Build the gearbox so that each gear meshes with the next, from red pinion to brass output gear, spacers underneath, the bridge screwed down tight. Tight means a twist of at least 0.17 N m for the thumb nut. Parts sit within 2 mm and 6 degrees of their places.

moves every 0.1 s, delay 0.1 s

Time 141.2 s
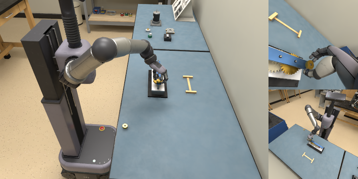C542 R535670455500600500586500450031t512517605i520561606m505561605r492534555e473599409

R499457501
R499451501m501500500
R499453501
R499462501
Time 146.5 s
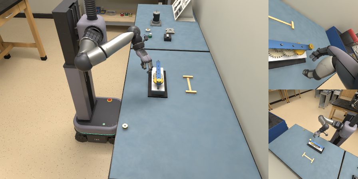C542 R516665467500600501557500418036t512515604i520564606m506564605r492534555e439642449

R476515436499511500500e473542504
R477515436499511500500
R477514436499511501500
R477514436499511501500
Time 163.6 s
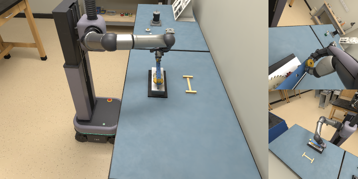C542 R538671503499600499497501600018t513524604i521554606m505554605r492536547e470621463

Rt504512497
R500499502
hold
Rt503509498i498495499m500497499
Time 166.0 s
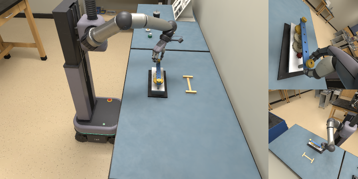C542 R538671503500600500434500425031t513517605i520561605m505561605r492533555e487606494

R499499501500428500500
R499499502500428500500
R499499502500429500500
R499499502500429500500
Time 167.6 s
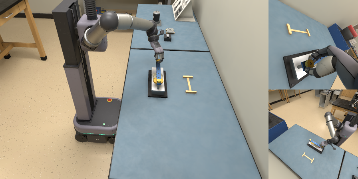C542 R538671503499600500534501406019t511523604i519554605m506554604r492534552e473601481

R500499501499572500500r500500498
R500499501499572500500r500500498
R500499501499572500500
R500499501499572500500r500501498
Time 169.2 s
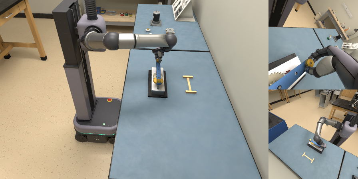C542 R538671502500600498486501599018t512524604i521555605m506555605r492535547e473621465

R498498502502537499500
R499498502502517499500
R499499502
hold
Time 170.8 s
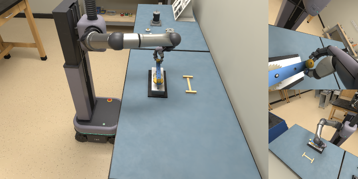C542 R538671502500600500441500581030t512518605i521560605m506560605r492535549e482623472

R499499502500428500500r500499504e523489538
R500499501499428501500e514479537
R500498501499428500500r500500502e505468536
R499498501499429500500e495461533
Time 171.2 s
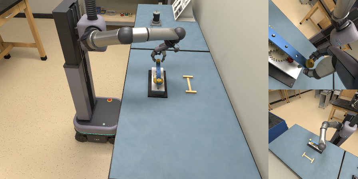C542 R538672503501600501402500520031t512518605i520561605m506561605r492534554e491620484

R499498500499429500500e486456530
R498498499499429501500
R498498499499428501500e475468502
R498499500500428501500
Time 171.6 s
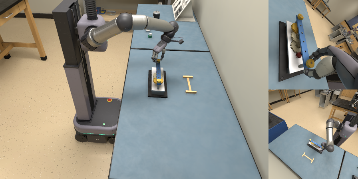C542 R538671503501600500426501433031t512517605i520561605m506561605r492534556e488607494

R499499501500428500500
R499499501500428500500e466492465
R499498502500428500500
R499499502500429500500
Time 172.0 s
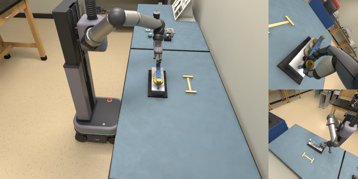C542 R538671502500600500490500400031t512517605i520561605m506561605r492534556e478601488

R499499502500429500500
R499499502500433500500t500505500i500496500m500496500
R500499502499451499500i500495500m500495500
R500499501t500505500i500495500m500495500
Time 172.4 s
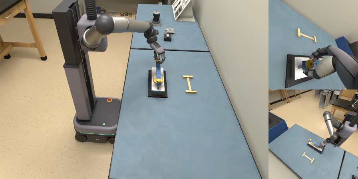C542 R538671503499600501567501426031t512518605i520561605m506561605r492534556e465605471

Rt500505500i500495500m500495500
R500500501500502500500t500503499i500499499m500499499
R500500501500523501500t501508498i500498499m500498499r500500498
R500500500500546500500t501512496i499497499m499496498
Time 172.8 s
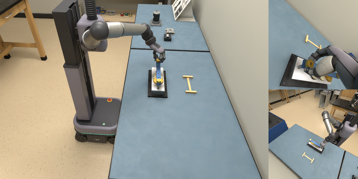C542 R538671503500600500587500451021t513522605i520555605m506556605r492534556e461608467

R501499501500562500500i499496499r500500497
R501499501499569499500t501512497i499494499m500495499
R501499501499572500500t502512497m500496499r500500498
R500499501499572500500r500500498
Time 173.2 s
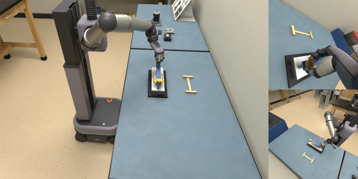C542 R538671503500600501544501410018t511524604i519555605m505554604r492534553e471601479

R500499501499572500500i500496499r500500498
R500499501499572500500t504513497r500500498
R500499501499573500500
R500499501499573500500i499496499r500501498
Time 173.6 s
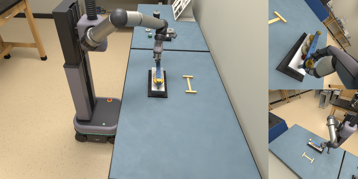C542 R538671503500600500473500404018t511523604i520554605m505554605r492534551e483603492

R500499501500572500500
R499499501500572500500
R499499500500572500500t503511497i499494498m500495498r500501499
R499499500500572500500
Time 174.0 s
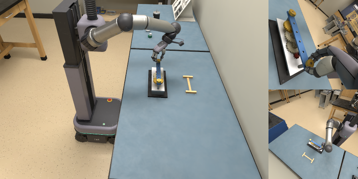C542 R538671503500600500406500466018t512524604i520555605m505555605r492535548e490610495

R499499500500572500500e491514466
R499499501500572501500e482518452
R499499500501573501500e472522442
R499499501501572500500e463524439
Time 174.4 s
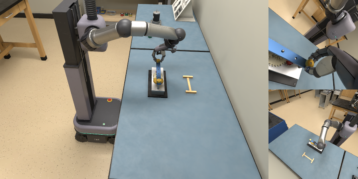C542 R538671503501600499407501537018t512524604i520555605m505554605r492536548e488615485

R499498501501572500500e455523442
R499498501501572500500
R500498501501573500500
R499498501501569499500
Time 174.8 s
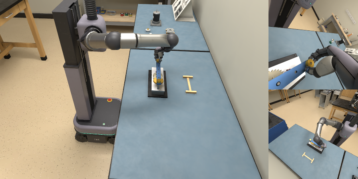C542 R538671502500600499476501597018t512524604i520555605m505554604r492536548e475621466

R499498502501549499500
hold
hold
hold
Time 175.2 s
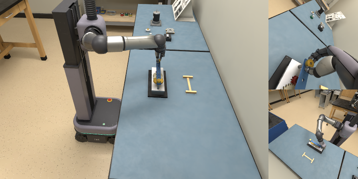C542 R538671502499600500537500593018t512524604i520555605m505554605r492536548e462621459

R500499502500501499500
hold
hold
R500499502500500500500
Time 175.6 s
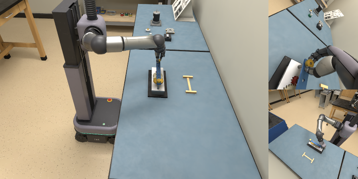C542 R538671502500600500539500592018t512524604i520555605m505554605r492536548e461621459

Rt502506498i499497499m500498499
Rt500501500i500501500m500501500
R500499501499487500500t500499500i500502500m500502500
R499499501499465500500t500498500i500503500m500503500
R500500501500445500500t500497500i500504500m500504500
R500500501500434501500t500497500m500504500
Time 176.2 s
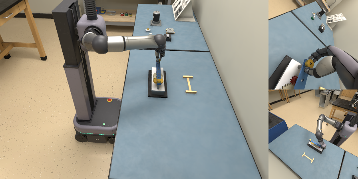C542 R538671503500600499526501597022t512521604i520557605m505556605r492536548e464621460

R500500502501430501500t500497500r500499502
R500499502501428500500i500501500r500499504
R499499502501428500500i500501500r500498505
R499499502500428501500m500501500r500499505
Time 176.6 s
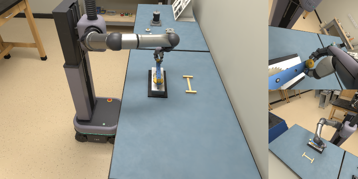C542 R538671502500600499459501591029t512519604i520560605m505560605r492535549e480622470

R499499502500428501500e528497538
R500499502499428501500r500500502e518485538
R500498501499428500500e509474535
R499498501499428500500r500500501e499464533
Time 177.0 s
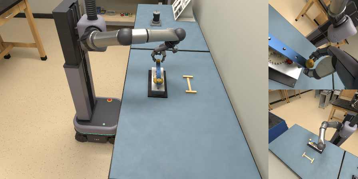C542 R538672503500600501402500520030t512518604i520560605m505561605r492534555e491622483

R499498500499429500500e490457532
R499498500499429500500i500501500e483457525
R498498499499429501500
R498498499499428501500
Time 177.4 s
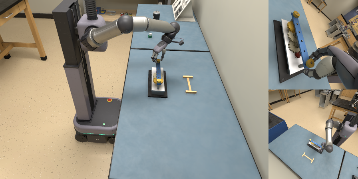C542 R538672503501600500419501441030t512518604i520561605m505561605r492534555e489609493

R499499500500428501500
R499499501500428501500
R499499502500428500500
R499499502500429500500
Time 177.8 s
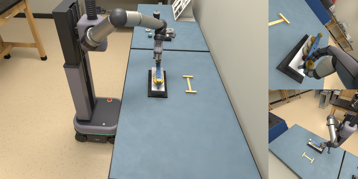C542 R538672502500600500490500400031t512518604i520561605m505561605r492534555e480601489

R499499502500429500500
R499499502500429500500e458524446
R499499502500441500500t501505500i500496500m500496500
R499499501500463499500
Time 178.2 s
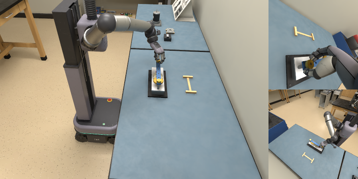C542 R538672502499600500559501419031t512518604i520561605m505561605r492534555e467604473

R500499501t500505500i500496500
Rt500504500i500496500m500496500
R500499501500511500500t500499500i500496500
R500499500500535500500t500501499i500501500m500501500
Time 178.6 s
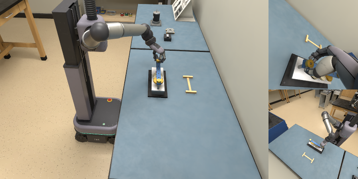C542 R538671503500600500587500451022t512522605i520556605m505556605r492534555e461609466

R500500501500555500500t501506499i499500500m500500499r500500499
R501499502499567500500t501511497i499497499m500497499r500500497
R501499502499571500500t502514497i499495499m500496499
R501499501499572500500
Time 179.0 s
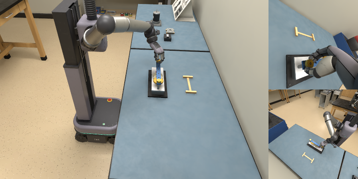C542 R537671503500600501553501415020t511523604i520556605m505555604r492534554e470603476

R500499501499572500500t504513497i500495499m500496499r500500498
R500499501499572500500r500500498
R500499501499572500500r500500498
R500499501499572500500r500500498
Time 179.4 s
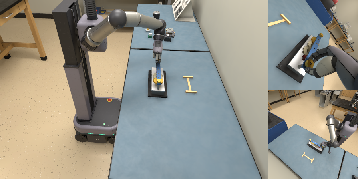C542 R538671503500600501472501404018t510524604i520555605m505554604r492534551e482603490

R500499500499572500500r500500498
R500499500500572500500r500501498
R500499500500572500500
R500499500500572500500
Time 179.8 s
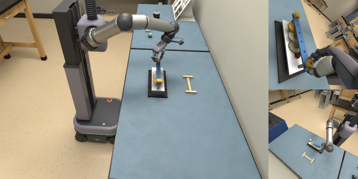C542 R538671503501600500410500456018t511524604i520555605m505555605r492534549e490610494

R500499500500573501500t504511497i498494498r500501499e495513475
R499499500501573501500e486515460
R499499500501573500500e476519446
R499500500501572500500e466523440
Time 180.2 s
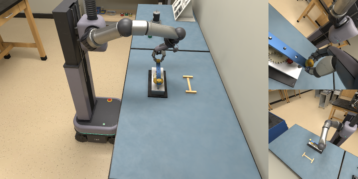C542 R538671503501600499407501537018t512525604i520556605m505554605r492535548e489614487

R499499500501573500500e458525439
R499499500501573500500
R499498501501573500500e447511455
R499499501501573500500
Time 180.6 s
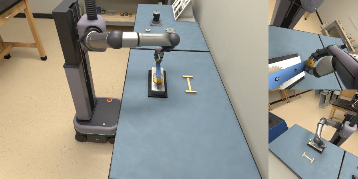C542 R538672502500600499466501594018t512525604i520556605m505554604r492535548e477621468

R499499502502560499500
R499499502502537499500
hold
hold
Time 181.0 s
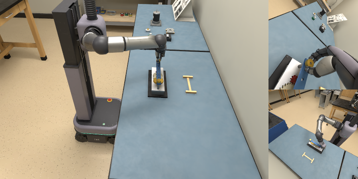C542 R538671502500600499535501594018t512524604i519556605m505554604r492535548e462622459

hold
hold
Rt501509498i500496499m500497499r500501499
R499499502500497500500t500503500i500499500m500499500r500501500
R499500501500477500500t500499500i500501500m500501500r500499500
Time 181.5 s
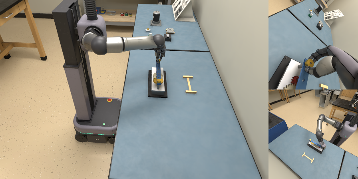C542 R538671502500600500539500592018t512524604i520555605m505554604r492536547e461622458

R499500501499455500500t501498500i500502500m500502500r500499501
R500500501500438500500t501497500i500503500m500503500
R500499502501431500500t500496500i500504500m500504500
R500499502501428500500
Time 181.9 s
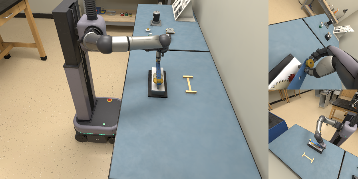C542 R538672502500600499499501600023t512521605i520558605m505557605r492535548e470622462

R500499502501428500500i500501500r500500502
R499499502500428501500m500501500r500499504
R499499502500428501500t500499500m500501500r500499505
R499499502500428501500i500501500r500499504e523489539
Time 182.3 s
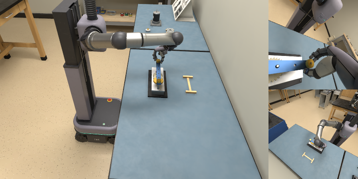C542 R538672502501600500425500567029t512519605i520560605m505560605r492535550e486623475

R500499501499429500500r500500503e514478537
R499498501499429500500m500501500r500500502e504468534
R499497501499428500500e495461532
R499498500499428500500r500500501e487456530
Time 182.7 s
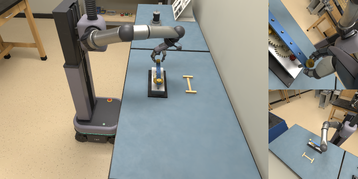C542 R538672503501600500401501489030t512518605i520561605m505561605r492534554e492618487

R499498500499428501500
R498498500499429501500e476468502
R498499500500428501500
R499499500500428500500
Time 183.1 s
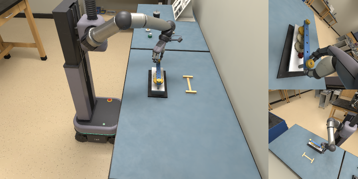C542 R538672503500600500441500419031t512518605i520561605m505561605r492534555e486605494

R499499501500428500500
R499499502500429500500e464500457
R499499502500429500500
R499499502500429500500
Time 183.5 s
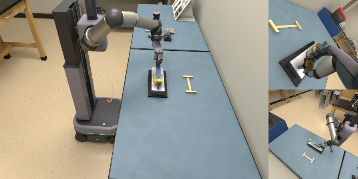C542 R538672502500600500521500402031t512518605i520561605m505561605r492534555e475601484

R499499502500432500500t501505500i500497500m500497500
R499499502499451499500t501506500i500496500m500496500
Ri500496500
Rt500502500i500496500m501496500
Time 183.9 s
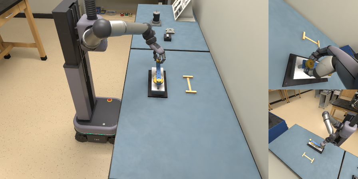C542 R538672503499600500579501439027t512520605i520560605m505560605r492534555e462607468

R501499501500502500500t500499499i500496500m501496500
R501499500500523501500t500501499i500501500m500501500
R500500500500546501500t501507498i500499499m500500499r500500499
R500499501500562500500t501512498i499497499m499497499r500500497
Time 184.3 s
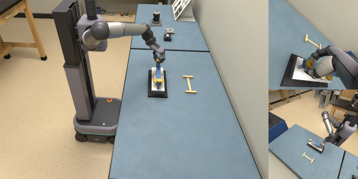C542 R538672502500600500584500445022t513521604i520556605m506556605r492534555e462607467

R500499502499569499500t501513497i499496499m500496499
R501499501499571499500t502513497i499495499
R501499501499572500500t503512497m500497499r500500498
R500499501499573500500r500500498
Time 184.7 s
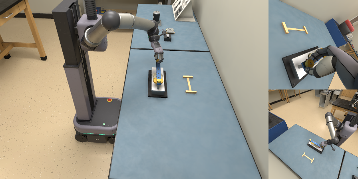C542 R538672503500600501524501403019t511524604i519555605m505555604r492534552e475601483

R500499501499573500500i500496499r500500498
R500499501499572500500t504512497r500500498e527514528
R500499501500572500500r500500498
R500499501500572500500
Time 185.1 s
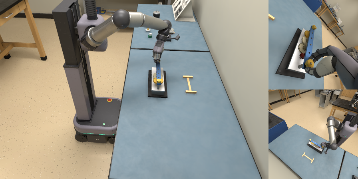C542 R538672503500600500452500412018t510524604i520555605m505555604r492534550e486605493

R500499500500572500500t505512497r500501498
R500499500500572500500
R499499500500572501500e500516477
R499499500500572501500e491518462
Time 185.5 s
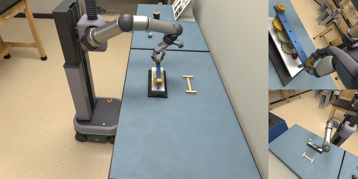C542 R538672503501600500401501486018t512525604i520556605m505555604r492535548e491611495

R499499500500573501500t503510497i499494499r500501499e480521448
R499499500501573500500e471523440
R498499500501573500500e462525438
R498499500501573500500e454522442
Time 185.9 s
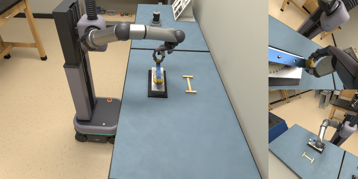C542 R538672503500600499423501564018t513525604i520556605m505555604r492536547e486617480

R499498501501573500500
R499498501501573500500
R499499502501569499500e448503469
R499499502502549499500
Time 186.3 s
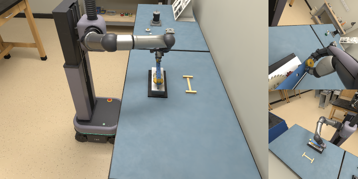C542 R538672502499600498497502600018t512525604i520556605m505555604r492536547e470621463

hold
hold
hold
R500499502500501500500
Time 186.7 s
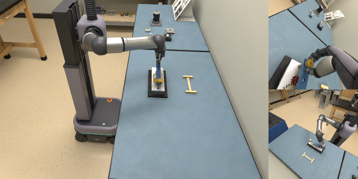C542 R538672502500600500538500592018t510524604i520555605m505555604r492536547e461622458

Rt506511497i498495498
R499499502
hold
Rt503506499i500497500m500498500
Rt499500500i501500500m500500501
R499499502500488500500t500499500i501501500m500502500
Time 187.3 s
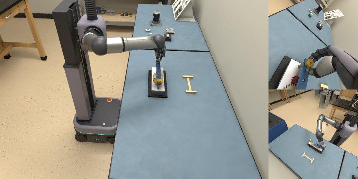C542 R538672502500600500539500592018t510524604i520555605m505555605r492536547e461622458

R499499501499466500500t501498500i500503500m500503500
R500500501500445500500t501497500i500504500m500504499
R500500501500433500500t501497500i500504500
R500500502501429500500t501497500m500502500r500499502
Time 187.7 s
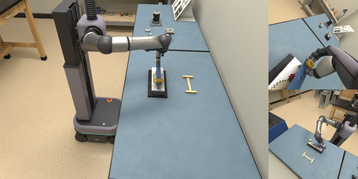C542 R538672502500600499499501600025t510521604i520559605m505558604r492536547e468622461

R500499502501428500500m500502501r500498505
R500498502501428501500t502498500r500498505
R500499502500428501500r500499505
R499499502500429501500r500500504e528495538
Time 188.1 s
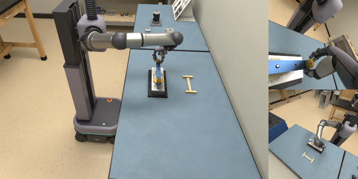C542 R538672502500600500425500566030t512518604i520561605m505561605r492534551e484624473

R499499502499429500500r500500503e518482538
R499498501499429500500e509473535
R499498501499428500500r500500501e500464533
R499498501499428500500e491458532
